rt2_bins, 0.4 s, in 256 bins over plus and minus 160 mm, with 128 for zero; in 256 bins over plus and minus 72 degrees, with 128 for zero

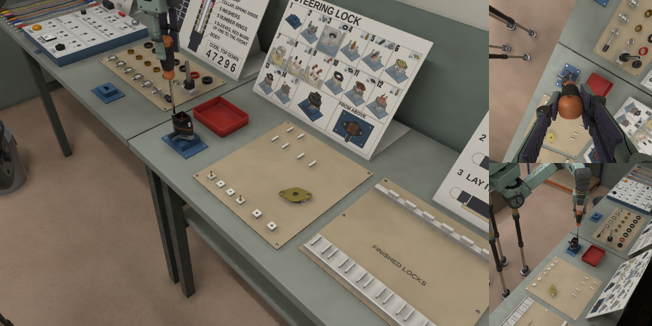R 666 8 253, 0 0 -100, 93 37 0, 31. Base. Camera 154 -678 682, 55 49 -68, 66 -75 0

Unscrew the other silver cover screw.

0 128 128 129 128 128 44 208 128 128 128
